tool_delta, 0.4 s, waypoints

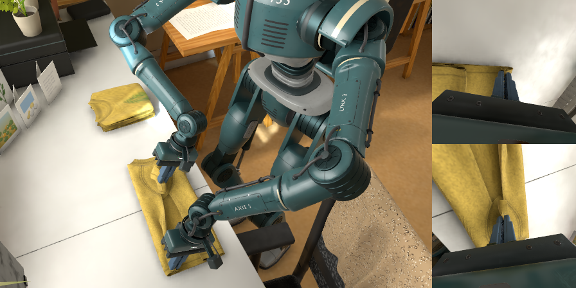R -142 892 655, -43 89 -19, -82 -46 -34, 3. L -92 904 406, -37 91 -16, -84 -41 -37, 4. Base. Camera 931, 1 75 66, 100 -1 0

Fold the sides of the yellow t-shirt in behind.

R500497505499499500499 L500499501498500500499 B500500500
